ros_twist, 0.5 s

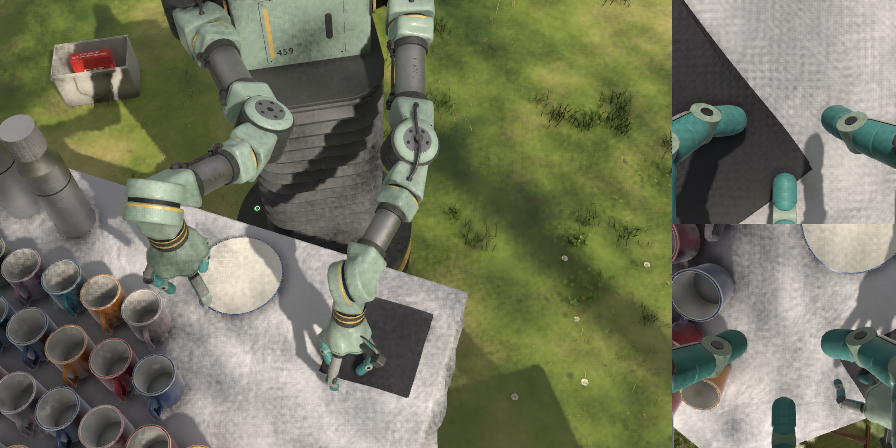R 599 -260 276, 0 0 -100, 0 100 0, 56, tips 0 -36 147, 31 18 146, -31 18 146. L 691 -29 22, 28 -16 -95, 82 -47 33, 56, tips 0 36 147, 31 -18 146, -32 -17 146. Camera 1193 -54 1278, -56 4 -83, 15 99 -5

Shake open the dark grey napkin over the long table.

right_twist: {linear: {x: -0.001, y: 0.000, z: 0.001}, angular: {x: 0.00, y: 0.00, z: 0.00}}
right_gripper: {position: 0.056}
right_thumb: {thumb_x: 0.000, thumb_y: 0.000, thumb_z: 0.000}
right_index: {index_x: 0.000, index_y: 0.000, index_z: 0.000}
right_middle: {middle_x: 0.000, middle_y: 0.000, middle_z: 0.000}
left_twist: {linear: {x: -0.002, y: 0.001, z: -0.004}, angular: {x: 0.00, y: 0.00, z: 0.00}}
left_gripper: {position: 0.056}
left_thumb: {thumb_x: 0.000, thumb_y: 0.000, thumb_z: 0.000}
left_index: {index_x: 0.000, index_y: 0.002, index_z: -0.001}
left_middle: {middle_x: 0.002, middle_y: -0.002, middle_z: 0.001}
